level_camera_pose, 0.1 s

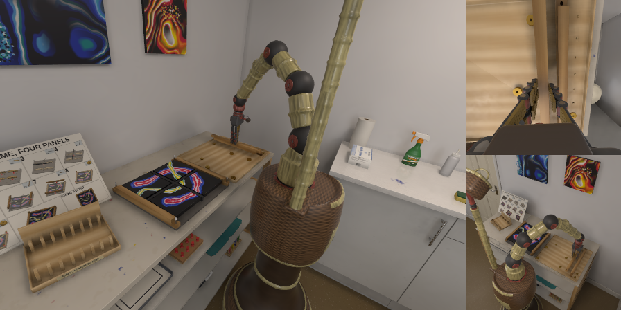R 75 579 1388, 0 100 0, 53 0 85, 23. Base. Camera 1515, 5 45 89, 99 -10 0
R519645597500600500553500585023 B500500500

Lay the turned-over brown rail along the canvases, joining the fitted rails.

R514636592500600500558500582012
